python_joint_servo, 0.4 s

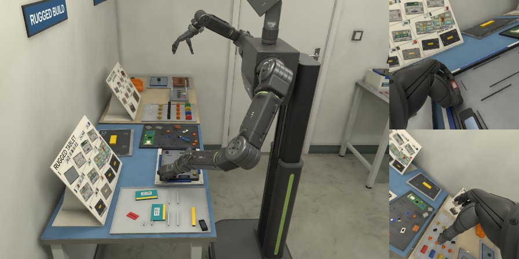R joints -60 80 87 125 85 -81 25, 394 -410 464, 0 0 -100, 100 0 0, 81, tips 13 -10 103, 18 89 104, 3 89 105, -11 90 102, -24 88 86. L joints 30 41 -77 89 0 -26 93, 471 111 18, 4 -43 -90, -100 3 -6, 12, tips 14 -22 90, 14 -56 92, 5 -37 57, -8 -35 50, -18 -34 46. Torso joints 870. Base. Camera 434 1302 875, -6 -89 -46, -100 5 3
right.servo_j([-1.050, 1.393, 1.515, 2.180, 1.488, -1.411, 0.438])
right.gripper.move(0.081)
right.move_thumb(0.013, -0.010, 0.103)
right.move_index(0.018, 0.089, 0.104)
right.move_middle(0.003, 0.089, 0.105)
right.move_ring(-0.011, 0.090, 0.102)
right.move_little(-0.024, 0.088, 0.086)
left.servo_j([0.525, 0.714, -1.336, 1.547, 0.009, -0.450, 1.631])
left.gripper.move(0.012)
left.move_thumb(0.014, -0.022, 0.090)
left.move_index(0.014, -0.056, 0.092)
left.move_middle(0.005, -0.037, 0.057)
left.move_ring(-0.008, -0.035, 0.050)
left.move_little(-0.018, -0.034, 0.046)
torso.move(0.870)
base.move(0.000, 0.000, 0.000)

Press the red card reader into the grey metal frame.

right.servo_j([-1.049, 1.390, 1.517, 2.182, 1.489, -1.413, 0.437])
left.servo_j([0.548, 0.720, -1.363, 1.524, 0.093, -0.382, 1.635])
left.gripper.move(0.000)
left.move_thumb(0.013, -0.025, 0.090)
left.move_index(0.015, -0.050, 0.090)
left.move_middle(0.005, -0.037, 0.055)
left.move_ring(-0.009, -0.036, 0.049)
left.move_little(-0.018, -0.034, 0.044)
